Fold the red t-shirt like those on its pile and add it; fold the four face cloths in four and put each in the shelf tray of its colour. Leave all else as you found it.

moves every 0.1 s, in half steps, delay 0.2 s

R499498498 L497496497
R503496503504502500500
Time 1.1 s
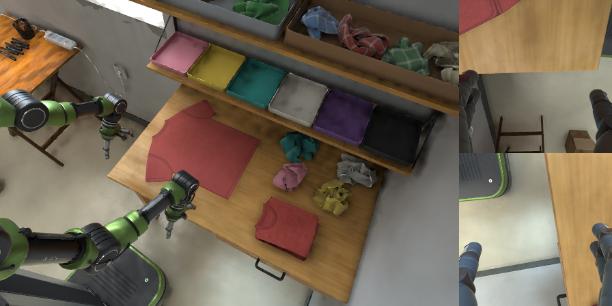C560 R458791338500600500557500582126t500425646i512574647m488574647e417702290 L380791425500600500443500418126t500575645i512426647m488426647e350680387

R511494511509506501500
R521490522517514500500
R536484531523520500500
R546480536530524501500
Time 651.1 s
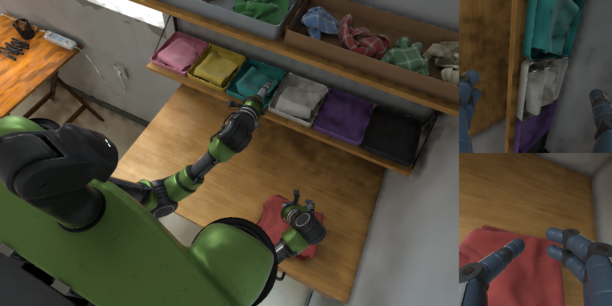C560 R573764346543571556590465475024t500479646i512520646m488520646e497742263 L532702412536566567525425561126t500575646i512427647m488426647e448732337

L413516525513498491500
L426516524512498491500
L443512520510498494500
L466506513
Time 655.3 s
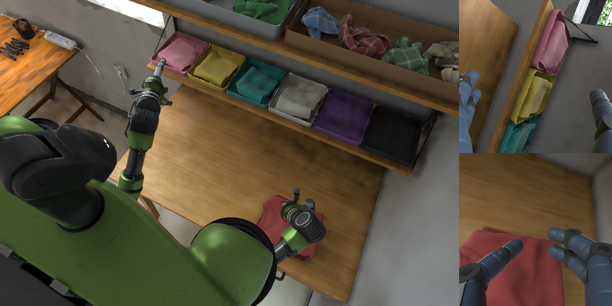C560 R573762346543571556590466475032t500475646i512524646m488524646e498742264 L448699434511558581499419558126t500575646i512427647m488426647e411743327

R499418543509508512500t500499500
R498420546509508512500
R497422548509508512500
R495424549509508512500
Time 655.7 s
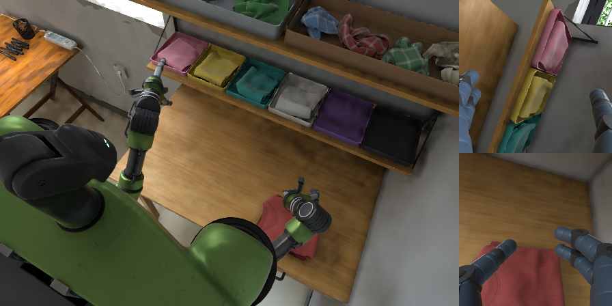C560 R573749352541571557591472470044t500469646i512530646m488531646e505743268 L448699434511558581499419558126t500575646i512427647m488426647e411743327

R494424552509508512500
R496428555509510512500
R493428559509508512500
R493430560508508510500
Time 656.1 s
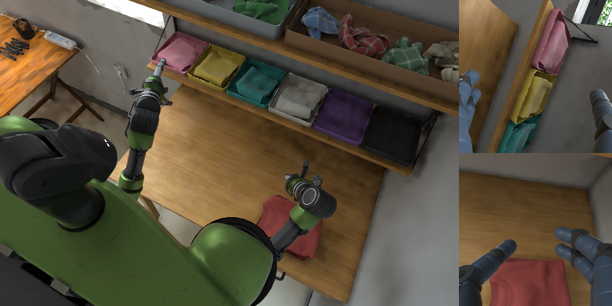C560 R573736361539571558591479464045t500469646i512530646m488531646e513742276 L448699434511558581499419558126t500575646i512427647m488426647e411743327

R491430561507506508500
R490432562505504509500
R488434563505504509500
R487436565505502509500
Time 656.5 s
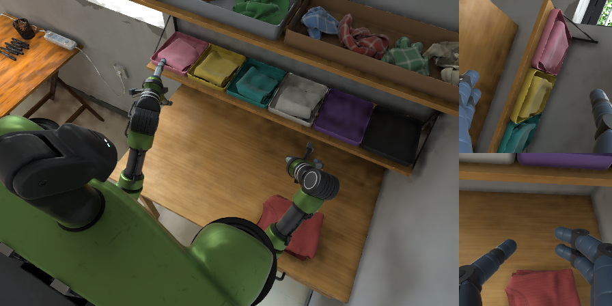C560 R572724372538571560590487459045t500469646i512530646m488531646e522740285 L448699434511558581499419558126t500575646i512427647m488426647e411743327

R488440569505504509500
R487444572507504508500
R486452576507504508500
R490462579507504508500
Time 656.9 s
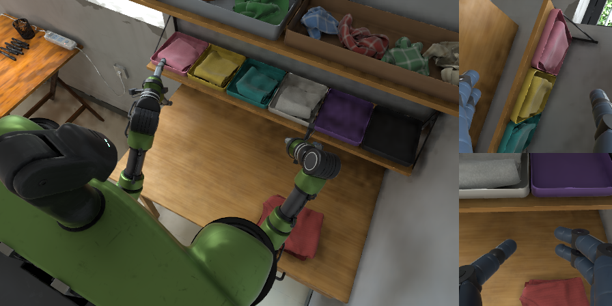C560 R570714383535571561590493457045t500469646i512530646m488531646e528736296 L448699434511558581499419558126t500575646i512427647m488426647e411743326

R492474585505504509500
R495486588502502506500
R500494588
R502498589
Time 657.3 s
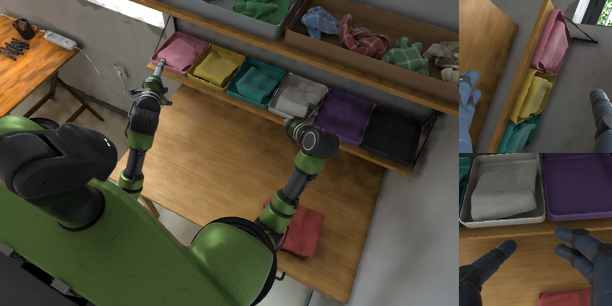C560 R568707397533571562589499454045t500469646i512530646m488531646e532731306 L448699434511558581499419558126t500575646i512427647m488426647e411743326

R507502590500500500500
R514504587
R518508581
R521516565500500500500
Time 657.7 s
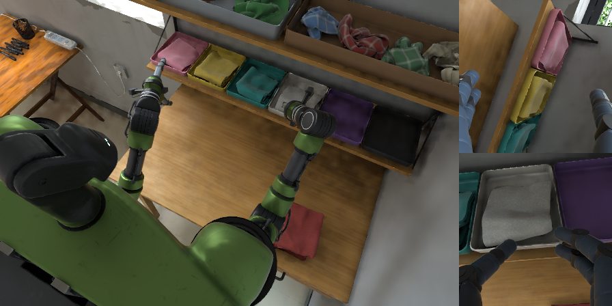C560 R569707412533572562589500454045t500469646i512530646m488531646e534725316 L448699434511558581499419558126t500575646i512427647m488426647e411743326

R517520545
R511518524
hold
hold
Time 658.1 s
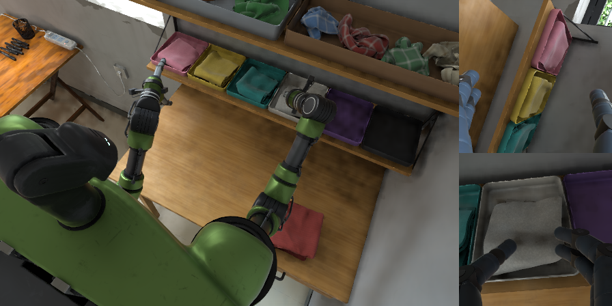C560 R572709425532572561589500454045t500469646i512530646m488531646e536720322 L448699434511558581499419558126t500575646i512427647m488426647e411743326

hold
hold
R499498498
R499500498
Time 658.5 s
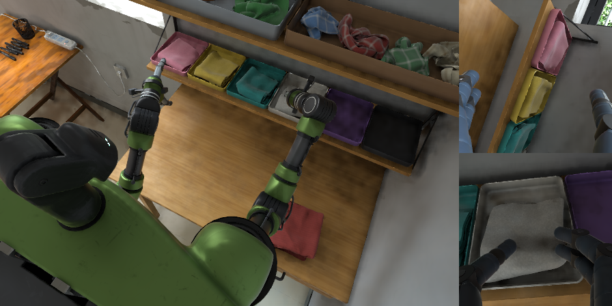C560 R573711426532572562589500454045t500469646i512530646m488531646e536720322 L448699434511558581499419558126t500575646i512427647m488426647e411743326

R497504499
R496508500
R494510500
R494512502
R496512501
R497512499501500502500
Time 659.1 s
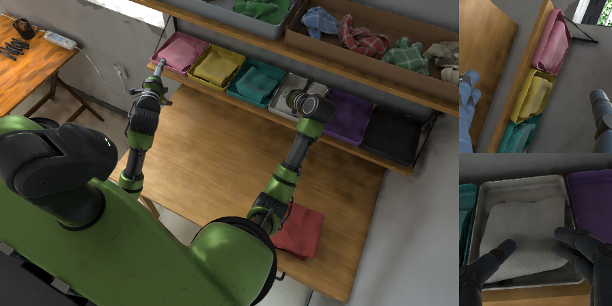C560 R573712426532572562589500454045t500469646i512530646m488531646e535721322 L448699434511558581499419558126t500575646i512427647m488426647e411743326

R497512499
R499512496
R499512498
R499512498
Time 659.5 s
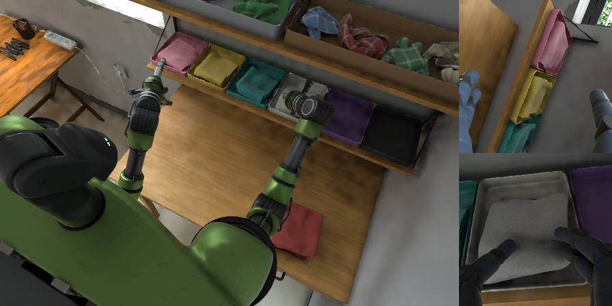C560 R572714427532572562589500454045t500469646i512530646m488531646e535721321 L448699434511558581499419558126t500575646i512427647m488426647e411743326

R499512498
R497512499
R497512497
R497512497
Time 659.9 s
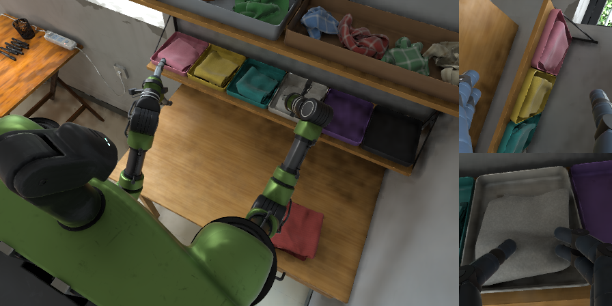C560 R572717427532572562589500454045t500469646i512530646m488531646e534722320 L448699434511558581499419558126t500575646i512427647m488426647e411743326

R499512496
R499512498
R499514498
R499514498
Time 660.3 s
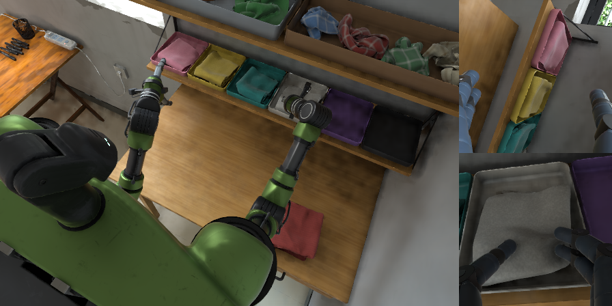C560 R572719427532572562589500454044t500469646i512530646m488530646e534723319 L448699434511558581499419558126t500575646i512427647m488426647e411743326

R499514498
R499510498
Rm500501501
R499498498
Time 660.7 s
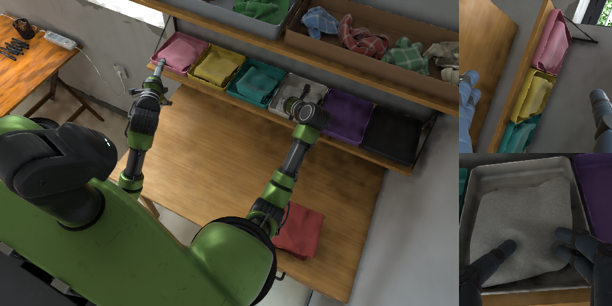C560 R572721427532572562589500454044t500469646i512530646m488530646e533724318 L448699434511558581499419558126t500575646i512427647m488426647e411743326

hold
hold
hold
Rt500499500m500502501
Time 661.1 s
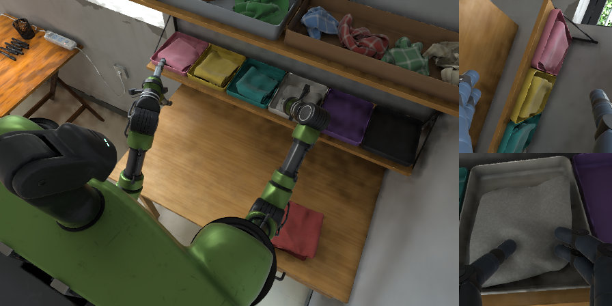C560 R572721427532572562589500454044t500469646i512530646m488530646e533724318 L448699434511558581499419558126t500575646i512427647m488426647e411743326

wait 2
R500494500
R499484498
R499468498
R497454497m500502500
R492446497502500499500
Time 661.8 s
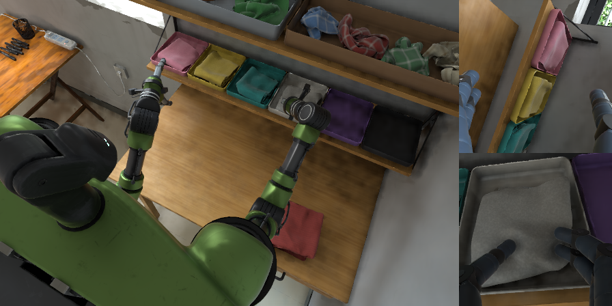C560 R572720427532572562589500454045t500468646i512530646m488530647e533724319 L448699434511558581499419558126t500575646i512427647m488426647e411743326

R487446494m500500499
R475452497503500497500m500499499
R466458500505500496500
R455470505505500496500
